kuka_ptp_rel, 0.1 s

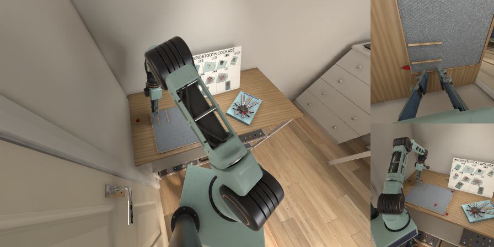R joints -50 57 -13 72 28 63 76, 405 443 95, -26 8 -96, -73 -67 14, 30. Torso joints 430. Base. Camera -14 150 731, 50 11 -86, 22 -98 0

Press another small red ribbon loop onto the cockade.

PTP_REL {A1 -0.77, A2 2.47, A3 1.64, A4 -5.18, A5 -0.95, A6 1.67, A7 -2.47}
